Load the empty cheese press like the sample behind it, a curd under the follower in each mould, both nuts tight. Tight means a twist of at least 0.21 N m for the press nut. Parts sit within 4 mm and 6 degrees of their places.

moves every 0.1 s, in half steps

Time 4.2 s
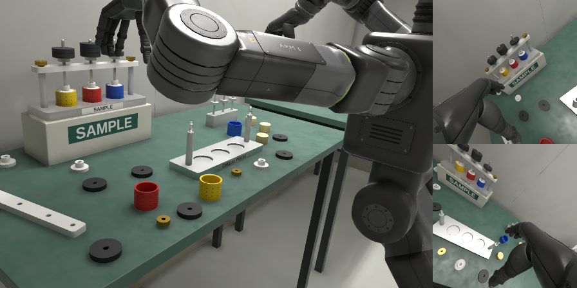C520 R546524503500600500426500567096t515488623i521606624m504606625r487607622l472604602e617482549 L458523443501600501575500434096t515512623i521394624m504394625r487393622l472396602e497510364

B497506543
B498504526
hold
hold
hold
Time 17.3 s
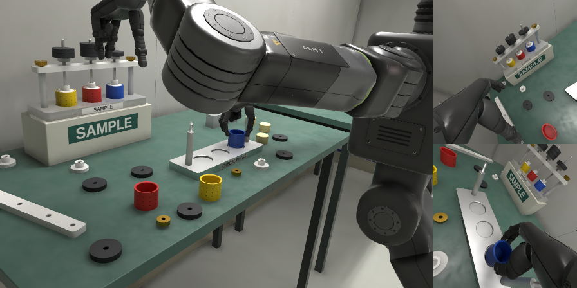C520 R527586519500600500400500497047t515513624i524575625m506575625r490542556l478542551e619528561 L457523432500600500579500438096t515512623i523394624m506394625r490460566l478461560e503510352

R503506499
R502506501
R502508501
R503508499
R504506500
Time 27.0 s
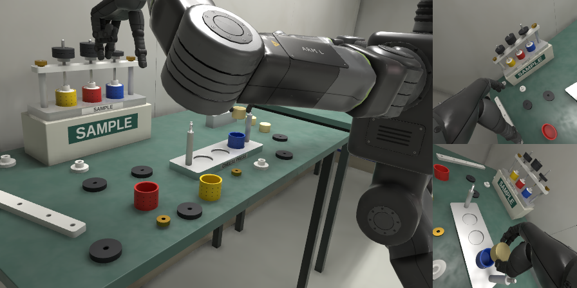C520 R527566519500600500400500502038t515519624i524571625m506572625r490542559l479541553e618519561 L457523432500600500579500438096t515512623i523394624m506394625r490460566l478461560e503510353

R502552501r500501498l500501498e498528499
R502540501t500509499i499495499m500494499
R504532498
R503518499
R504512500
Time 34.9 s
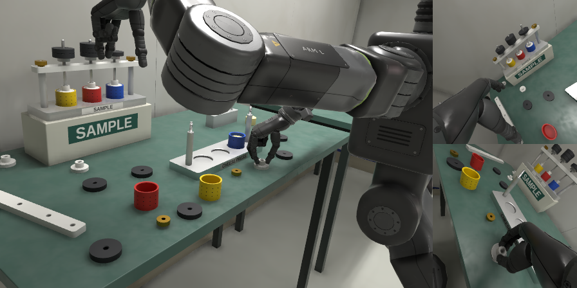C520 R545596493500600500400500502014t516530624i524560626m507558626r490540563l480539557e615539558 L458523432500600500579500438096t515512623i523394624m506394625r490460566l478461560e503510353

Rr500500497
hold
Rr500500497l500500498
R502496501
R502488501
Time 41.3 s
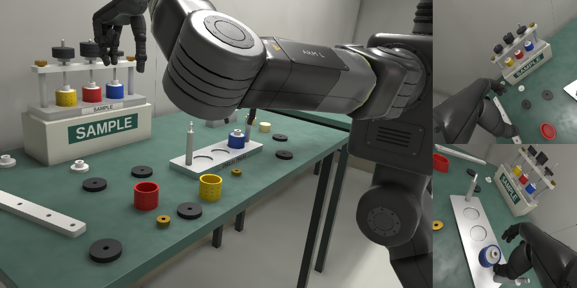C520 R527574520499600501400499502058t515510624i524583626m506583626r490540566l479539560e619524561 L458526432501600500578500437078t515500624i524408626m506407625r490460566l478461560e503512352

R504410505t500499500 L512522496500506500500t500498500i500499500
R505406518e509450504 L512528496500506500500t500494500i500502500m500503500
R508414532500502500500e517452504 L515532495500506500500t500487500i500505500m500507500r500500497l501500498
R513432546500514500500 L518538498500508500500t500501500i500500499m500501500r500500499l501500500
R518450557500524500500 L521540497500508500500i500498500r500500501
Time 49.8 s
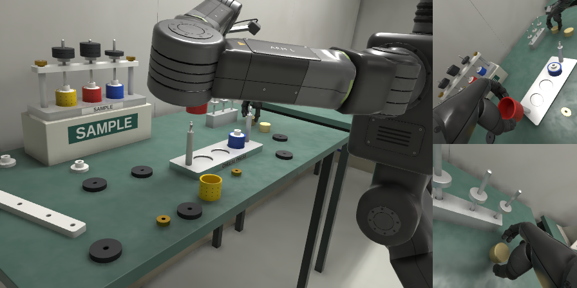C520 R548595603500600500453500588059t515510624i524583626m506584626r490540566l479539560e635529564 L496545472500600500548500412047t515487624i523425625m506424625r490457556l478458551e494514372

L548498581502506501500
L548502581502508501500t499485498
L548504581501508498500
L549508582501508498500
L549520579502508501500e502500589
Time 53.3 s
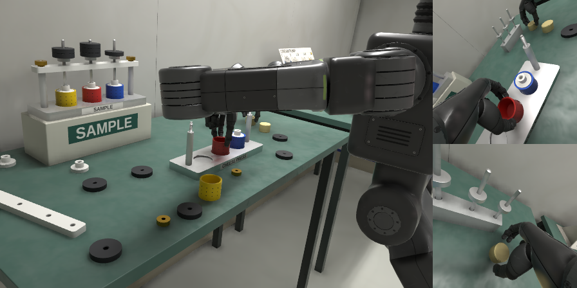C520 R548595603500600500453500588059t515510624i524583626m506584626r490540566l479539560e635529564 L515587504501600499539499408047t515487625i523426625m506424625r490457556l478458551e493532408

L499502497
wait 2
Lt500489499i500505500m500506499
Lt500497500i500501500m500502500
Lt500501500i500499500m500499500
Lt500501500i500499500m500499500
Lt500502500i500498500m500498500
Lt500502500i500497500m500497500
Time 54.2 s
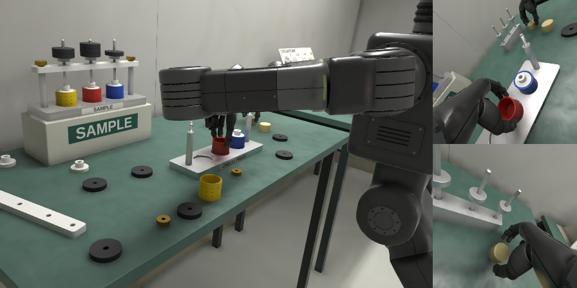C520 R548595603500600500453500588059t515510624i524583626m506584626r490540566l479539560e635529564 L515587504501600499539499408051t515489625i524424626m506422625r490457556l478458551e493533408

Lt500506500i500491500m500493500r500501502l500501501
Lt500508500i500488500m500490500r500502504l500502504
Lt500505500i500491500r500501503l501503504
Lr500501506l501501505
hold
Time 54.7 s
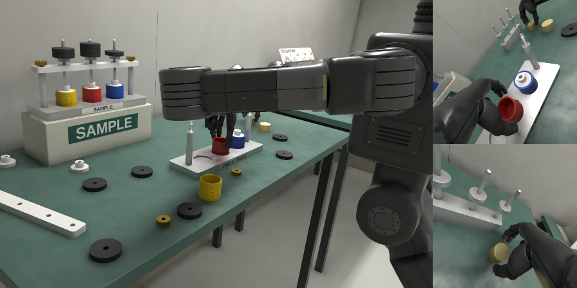C520 R548595603500600500453500588059t515510624i524583626m506584626r490540566l479539560e635529564 L515587504501600499539499408070t515496625i524412626m506412625r490459562l479461556e493533408

Lt500499500l500500503
Lr500500502
Lr500500502l500500502
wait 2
L501488498r500501501
L502476497
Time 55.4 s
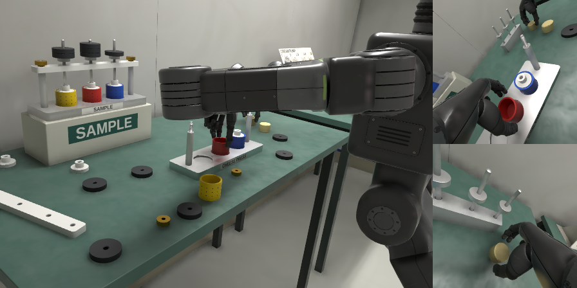C520 R548595603500600500453500588059t515510624i524583626m506584626r490540566l479539560e635529564 L515586504501600499539499408069t515495625i524411626m506412625r490460566l478460559e493532408

L504460493
L511452483
L524450463500504500500
L537454443500506500500e492472464
L542472425500508500500e492480450
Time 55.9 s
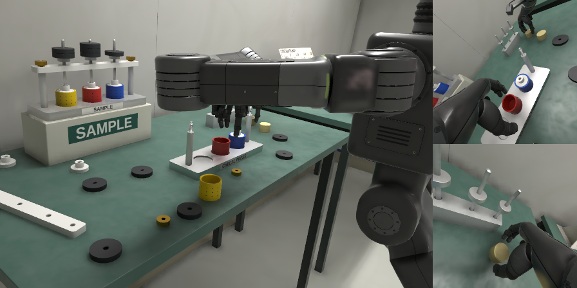C520 R548595603500600500453500588059t515510624i524583626m506584626r490540566l479539560e635529564 L519575497501600500537500407069t515495625i524411626m506412625r490460566l478460559e491527404

L539488413500510500500e495490437
L523496405500510500500
L503496404500510500500
L480498406498510499500
L464500405498508499500
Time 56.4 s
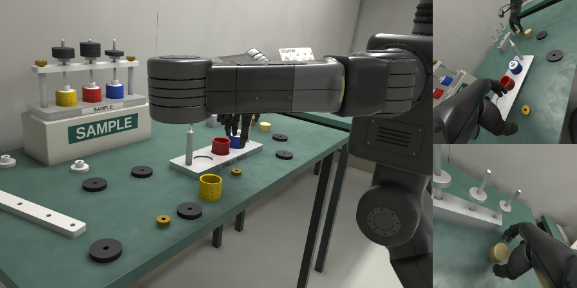C520 R548595603500600500453500588059t515510624i524583626m506584626r490540566l479539560e635529564 L522574471500600500529500404069t515495625i524411626m506411625r490460566l478460559e492525381

L457502405500508500500
L456504410500508500500
L457504412500510500500
L459508416500508500500
L466524431500506500500
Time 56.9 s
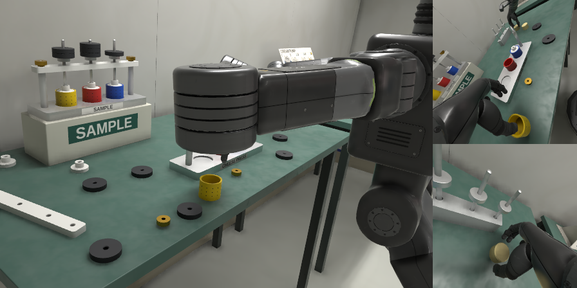C520 R548595603500600500453500588059t515510624i524583626m506584626r490540566l479539560e635529564 L510576449500600501522501402069t515495625i524411626m506411625r490460566l478460559e505523349

L473540447498506499500
L483550470
L494552487
L499546494500500500500
L499536497
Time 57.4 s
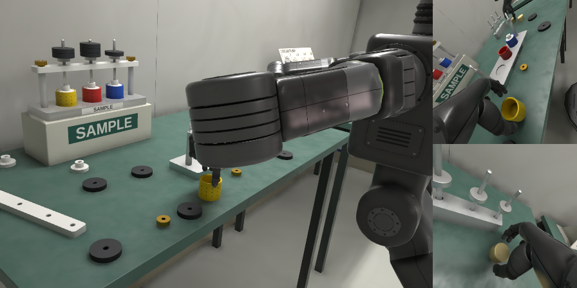C520 R548595603500600500453500588059t515510624i524583626m506584626r490540566l479539560e635529564 L507588443501600500519500402069t515495625i524411626m506411625r490460566l478460559e510524342

L501526498
L503516499
hold
L502500501
hold
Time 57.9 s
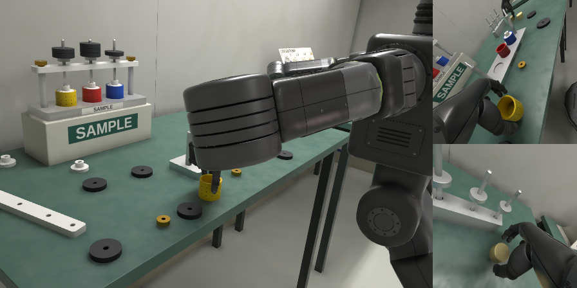C520 R548595603500600500453500588059t515510624i524583626m506584626r490540566l479539560e635529564 L508592443501600500519500402069t515495625i524411626m506411625r490460566l478460559e510525343

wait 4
L502498501
hold
hold
Lt500501500m500501500
Lt500497500i500504500m500505500
hold
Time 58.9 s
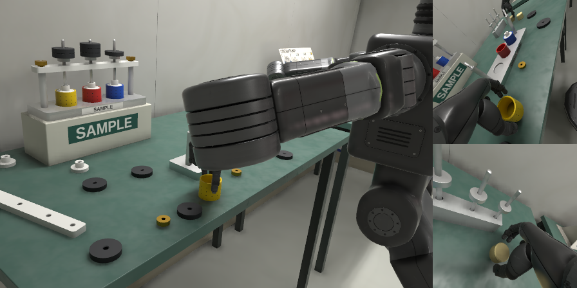C520 R548595603500600500453500588059t515510624i524583626m506584626r490540566l479539560e635529564 L508592443500600500519500402068t515495625i524412626m506413625r490460566l478460559e509525343

Li500504500m500505500
Lt500497500i500504500m500505500
Lt500497500i500504500m500505500
Lt500497500i500505500m500505500
Lt500497500i500505500m500505500
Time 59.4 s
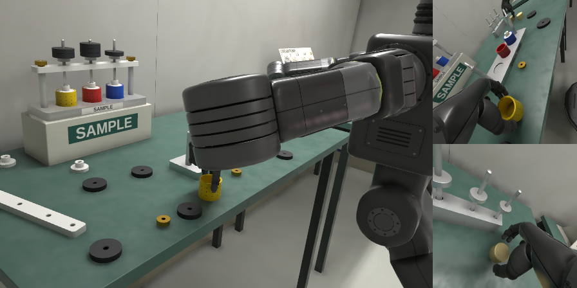C520 R548595603500600500453500588059t515510624i524583626m506584626r490540566l479539560e635529564 L508592443500600500519500402054t515490625i524420626m506422625r490460566l478460559e509525343

Lt500496500i500505500m500505500
Li500505500m500505500
Lt500501500i500506500m501500500
Li500506500
Lt500498499i500501499m500502499
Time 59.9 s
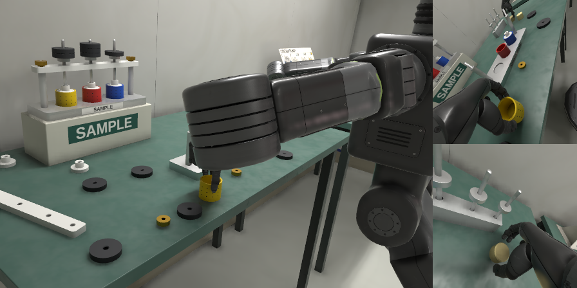C520 R548595603500600500453500588059t515510624i524583626m506584626r490540566l479539560e635529564 L508592443500600500519500402051t515491625i524426626m507424626r490460566l478460559e509525343

Lt500490499i500502499m500505499r500500499l500500499
Lt501484498i499504499m499507498r500500497l500500497
Lt501484498i499507499m500508498l501500497
Lt501484499i499508499m500509498r500500497
Lr500500497l501499498
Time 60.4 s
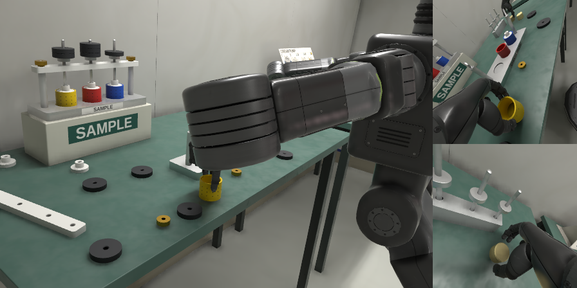C520 R548595603500600500453500588059t515510624i524583626m506584626r490540566l479539560e635529564 L508592443500600500519500402047t515488624i524426625m507426625r490460563l479460556e509525343

Ll500500498
Lr500500497l500500498
L501494498r500500497l500500498
L502484501
L502468504r500499498l500499498
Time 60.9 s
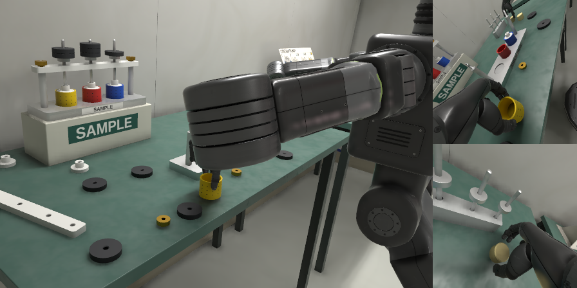C520 R548595603500600500453500588059t515510624i524583626m506584626r490540566l479539560e635529564 L508590443500600500519500402047t515488625i524427625m507426625r490460559l479460553e510525343

L503454507
L505448518e490486512
L510450535r499499499l500499499e475488531
L512462551
L514476559
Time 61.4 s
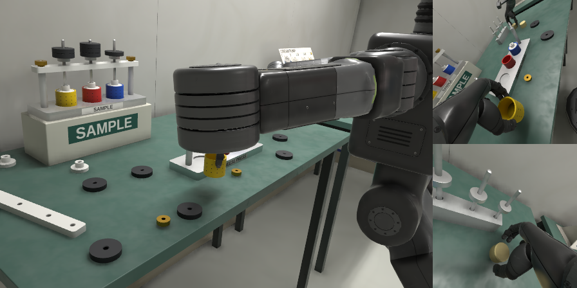C520 R548595603500600500453500588059t515510624i524583626m506584626r490540566l479539560e635529564 L509579452500600500519500402047t515488625i524427625m507426625r490459557l478458551e505523348

L514484564r500499499
L515490565
L514494566
L514494566
L507496566
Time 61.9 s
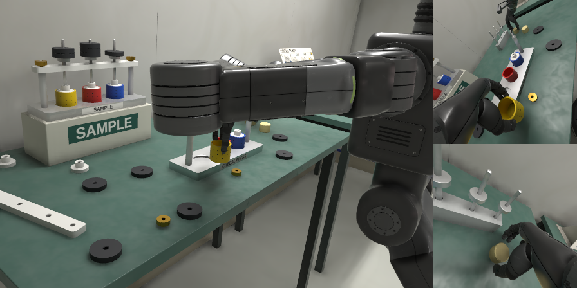C520 R548595603500600500453500588059t515510624i524583626m506584626r490540566l479539560e635529564 L512577468501600500519500402047t515488625i524427625m507426625r490458556l478458551e495525368

L500498567e479500572
L486502562e483500563
L471506555e490502553
L462514544
L460516536
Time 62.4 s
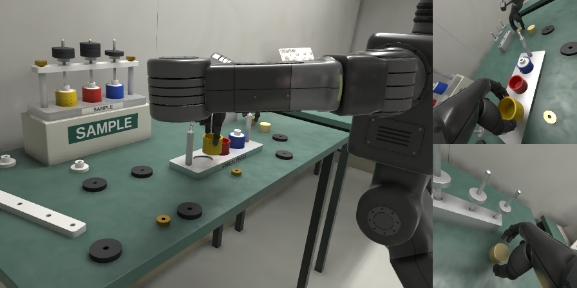C520 R548595603500600500453500588059t515510624i524583626m506584626r490540566l479539560e635529564 L507578484501600500519500402047t515488625i524427625m507426625r490458556l478458551e492526383

L468524524
L477524516
L490522508
L496516502
L500508500
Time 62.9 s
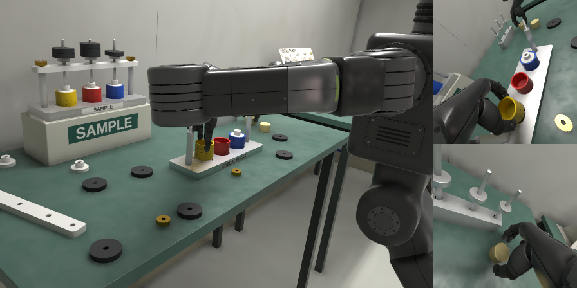C520 R548595603500600500453500588059t515510624i524583626m506584626r490540566l479539560e635529564 L502585488501600500519500402047t515488625i524427625m507426625r490458556l478458551e492529387

L501502498
hold
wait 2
L500500496
L499502494501500503500
L499504497
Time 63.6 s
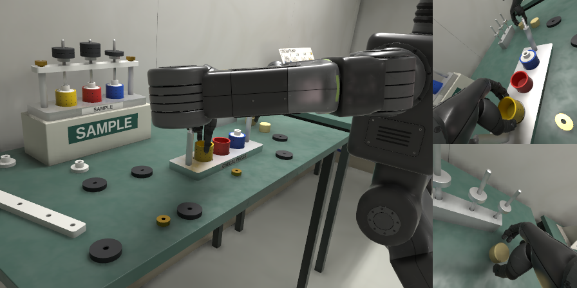C520 R548595603500600500453500588059t515510624i524583626m506584626r490540566l479539560e635529564 L502586488500600500519500402047t515488625i524427625m507426625r490458556l478458551e492529387

L501504498
L501504498
L501504498
L501504498
L502504497
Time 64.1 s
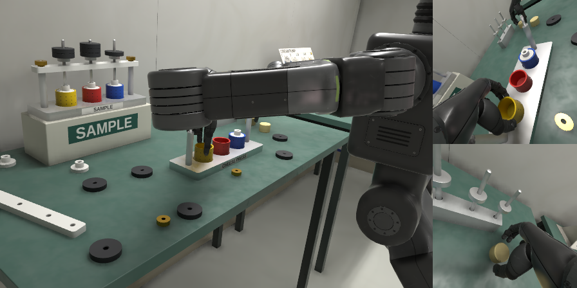C520 R548595603500600500453500588059t515510624i524583626m506584626r490540566l479539560e635529564 L502588488499600500519500402047t515488625i524427625m507426625r490458556l478458551e492530387

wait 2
L501500498r500499499
Lt500493499i500503499m500504499r500499500
Lt500501500i500499500m500499500r500501500
Lr500501500
Lt500501500i500498500m500498500
Lt500502500i500498500m500498500
Lt500503500i500497500m500497500
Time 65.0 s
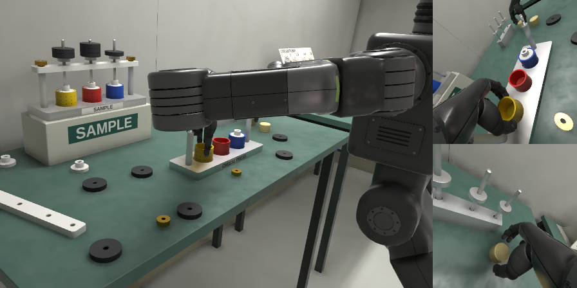C520 R548595603500600500453500588059t515510624i524583626m506584626r490540566l479539560e635529564 L502588488499600500519500402052t515491624i524424625m507423625r490459556l478458551e492531387

Lt500507500i500489500m500490500r500501504l500500502
Lt500504500r500501503l500501503
Lt500501500r500501507
Lt500498500l501502505
L501494498r500501503
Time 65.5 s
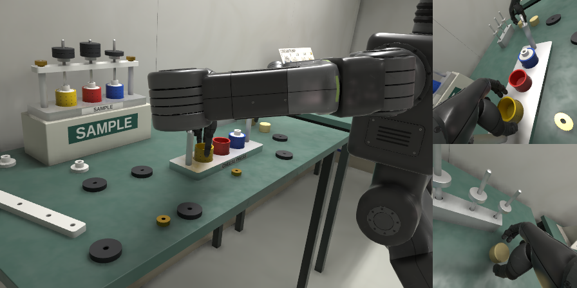C520 R548595603500600500453500588059t515510624i524583626m506584626r490540566l479539560e635529564 L502588488499600500519500402066t515495624i524414625m507414625r490460563l479460556e492531387

L501488498r500500502l500500503
L499476497r500500502l500500502
L499466497
L501458498
L502454497r500500501l500501501e497474501
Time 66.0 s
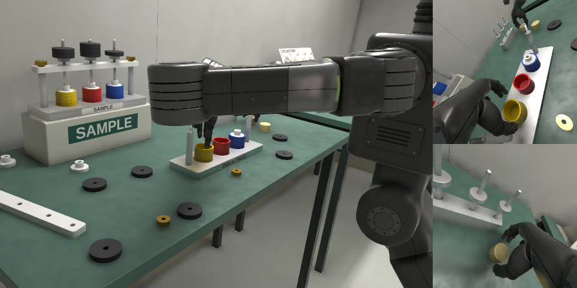C520 R548595603500600500453500588059t515510624i524583626m506584626r490540566l479539560e635529564 L502580488499600500519500402065t515494624i524414625m507414625r490460565l479460559e491528386

L501458498
L501470498
L501484498
L499492497
hold
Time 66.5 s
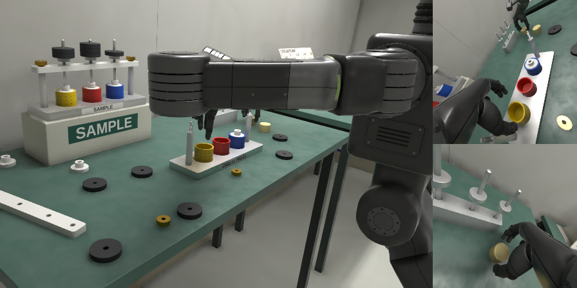C520 R548595603500600500453500588059t515510624i524583626m506584626r490540566l479539560e635529564 L502575488499600500519500402065t515494624i524414625m507414625r490460566l478461560e491524386

hold
Rt500501500m500499500 L501496498i500501500m500501500
Rt500505500i500495500m500495500 L501490498t500494500i500505500m500506500
L501480498t500489500m500510500
Rt500505500m500495500 L501462498i500505500m500505500
Rt500504500i500495500m500494500 L498446496t500496500i500505500m500505500
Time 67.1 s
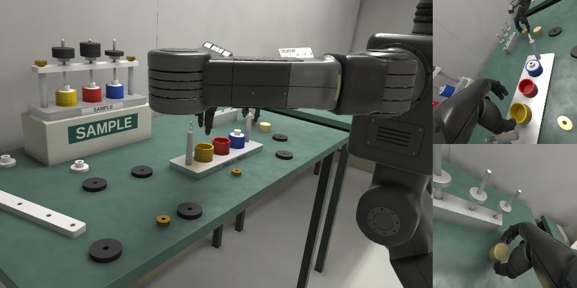C520 R548595603500600500453500588050t515514624i524579626m506579626r490540566l479539560e635529564 L502571488499600500519500402050t515485625i524419625m507421625r490460566l478461560e491523386

Rt500504500i500494500m500494500 L489432495t500498500i500505500
Rt500504500i500494500m500494500 L477426492500498500500t500498500i499501500
Rt500504500i500494500m500494500 L463436491500488500500t500493499i499503500m499504499r500500498l501499498
Rt500504500i500494500m500494500 L454454487500478500500t500499500i500501500m500501500r500499500l501500500e502474489
Rt500501499i500498499m500499499 L444474483500472500500m500499500
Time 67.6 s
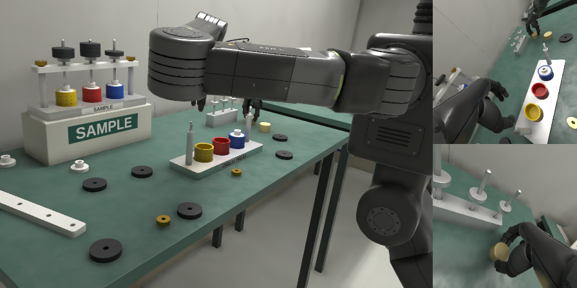C520 R548595603500600500453500588039t515518625i524572626m506571626r490540566l479539560e635529564 L496557486499600500525500403041t515480624i523423625m506425625r490460565l479461559e491516384

Rt500507499i499498499m500498499r500500499l500500499 L436484480500470500500r500500501l500500501
Rt500511498i499497499m500497498r500500497l501500497 L427492477500468500500
L424494477500468500500
Ri499495499m500496499r500500497 L423498476500468500500
Rt501509499m500495499r500500497l500500497 L425500476500468500500
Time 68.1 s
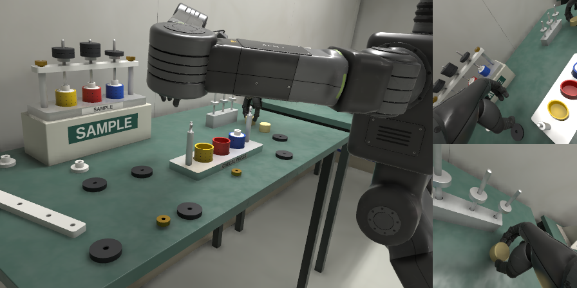C520 R548595603500600500453500588038t515519624i524572625m507571625r490540563l479539557e635529564 L475554480500600500553500415044t515482625i524424625m506424625r490460566l479461560e492515381

L426498474500468500500
Ri500495499r500500497 L426496474502468501500e500494500
Rr500500497l500501498 L424496474501468503500e500492500
L422498473499468502500
Rr499501497l500501498 L424498474500470500500
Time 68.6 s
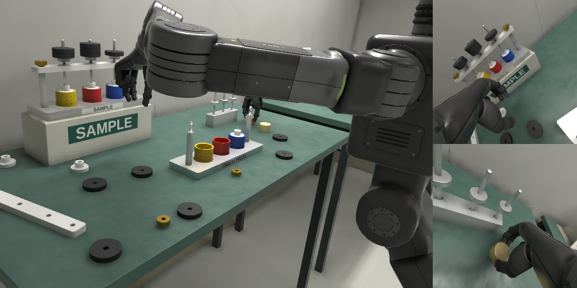C520 R548595603500600500453500588037t515519624i524571625m507571625r491540559l479540553e636530564 L455554474500600500575500434044t515482625i524424625m506424625r490460566l479461560e492514381

L421498475500468500500
L421500475500468500500
Rr500501499l500501499 L423500476502468501500
L427502477501468503500
L433506478499470502500
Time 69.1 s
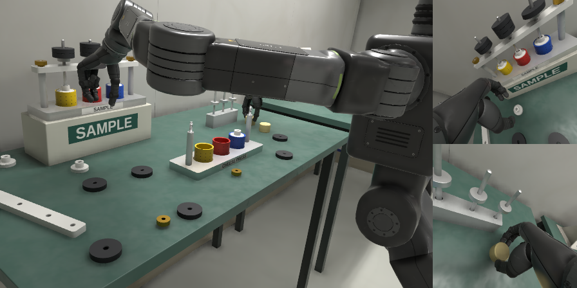C520 R548595603500600500453500588037t515519624i524571625m507571625r490541557l478541551e636529564 L436554468501600501590500456044t515482625i524424625m506424625r490460566l479461560e491515386

Rr500502499 L441516481499470502500e498498532
L450530485500472500500
L462552489502482501500
L474576493
L485584497
